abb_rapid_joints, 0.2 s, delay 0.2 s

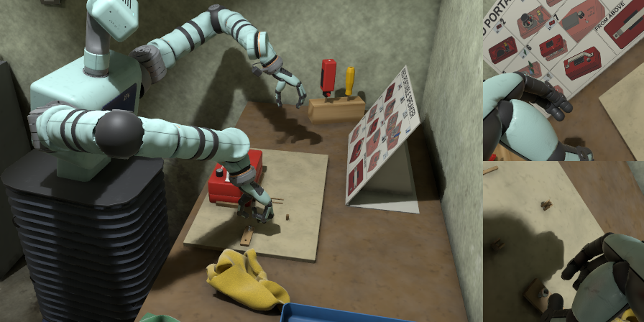R joints 116 56 -107 102 -122 70 -131, 564 -149 46, -23 -15 -96, 97 8 -24, 11, tips 14 23 91, 15 56 92, 5 37 62. L joints 110 87 -86 116 96 -84 96, 556 282 176, 0 -1 -100, -98 -22 0, 41, tips 13 -12 105, 20 -66 105, 6 -66 105. Torso joints 154. Base. Camera 834 -1054 769, -27 82 -50, 95 30 -1
T_ROB_R: MoveAbsJ [115.7,55.9,-107.5,102.5,-121.5,69.8,-130.7], vmax, fine, tool0;
T_ROB_R: g_MoveTo 10.6;
T_ROB_R: Set_thumb [14.1,23.1,90.7];
T_ROB_R: Set_index [14.5,55.7,91.7];
T_ROB_R: Set_middle [5.5,36.8,62.0];
T_ROB_L: MoveAbsJ [110.0,87.2,-85.5,116.4,96.3,-83.7,95.7], vmax, fine, tool0;
T_ROB_L: g_MoveTo 41.1;
T_ROB_L: Set_thumb [12.8,-12.2,104.7];
T_ROB_L: Set_index [19.7,-65.9,105.3];
T_ROB_L: Set_middle [5.8,-65.8,105.2];
Set_torso [153.8];
Set_base [0.0,0.0,0.0];

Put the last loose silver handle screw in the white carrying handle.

T_ROB_R: MoveAbsJ [113.6,55.4,-108.1,102.9,-123.9,68.3,-128.3], vmax, fine, tool0;
T_ROB_R: g_MoveTo 10.9;
T_ROB_R: Set_thumb [14.0,23.2,90.7];
T_ROB_R: Set_index [14.5,55.6,91.8];
T_ROB_R: Set_middle [5.5,36.8,62.1];
T_ROB_L: g_MoveTo 41.2;
T_ROB_L: Set_thumb [12.8,-12.0,104.7];
T_ROB_L: Set_index [19.7,-66.4,105.3];
